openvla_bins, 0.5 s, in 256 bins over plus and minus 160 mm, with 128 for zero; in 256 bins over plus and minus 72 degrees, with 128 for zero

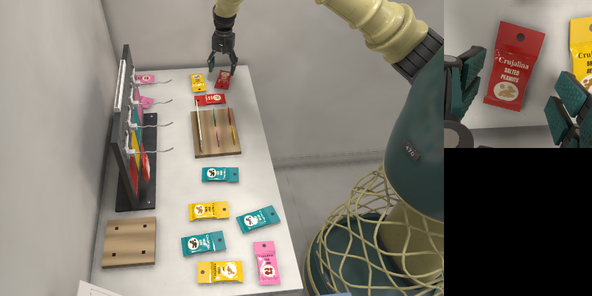R 2 -323 1452, -3 70 72, -97 -18 13, 74. Base. Camera 951, 0 -66 -75

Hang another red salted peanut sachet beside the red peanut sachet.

130 122 136 131 128 125 169 128 128 128
